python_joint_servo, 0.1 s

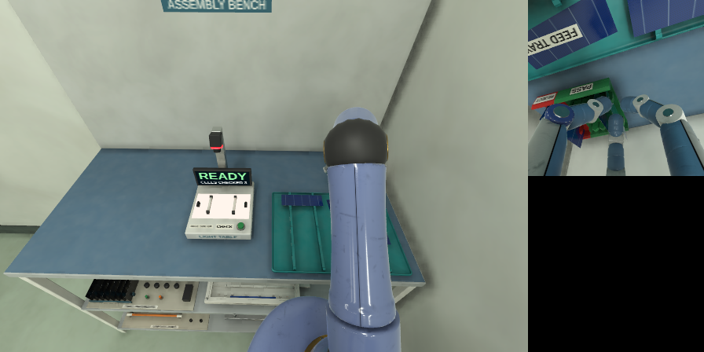R joints -6 42 -26 87 30 39 -74, 653 -118 109, 32 -4 -95, 72 66 21, 13, tips 0 -15 146, 13 7 146, -13 7 147. Torso joints 571. Base. Head 0 46. Camera 21 151 737, 70 0 -72, 0 -100 0
arm.servo_j([-0.102, 0.735, -0.460, 1.512, 0.528, 0.680, -1.289])
arm.gripper.move(0.013)
arm.move_thumb(0.000, -0.015, 0.146)
arm.move_index(0.013, 0.007, 0.146)
arm.move_middle(-0.013, 0.007, 0.147)
torso.move(0.571)
base.move(0.000, 0.000, 0.000)
head.move(0.000, 0.798)

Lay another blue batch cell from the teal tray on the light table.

arm.servo_j([-0.291, 0.629, -0.525, 1.759, 0.592, 0.497, -0.999])
arm.move_middle(-0.012, 0.007, 0.147)
